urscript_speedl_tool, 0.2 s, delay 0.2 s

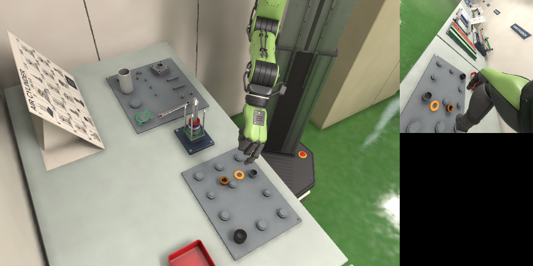R 151 736 553, -33 94 -5, 13 0 -99, 45, tips 15 7 120, 15 89 125, 6 44 75, -10 40 66. Base. Camera 881, 2 77 64, 100 -3 0

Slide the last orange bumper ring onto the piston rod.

speedl(in_tool([0.000, -0.001, 0.002, 0.00, 0.00, 0.00]), a=5)
rq_move(184)
set_thumb([-0.001, 0.005, 0.000])
set_index([0.000, -0.013, 0.002])
set_middle([0.000, 0.000, 0.000])
set_ring([0.000, 0.000, 0.000])
set_base([0.000, 0.000, 0.00])
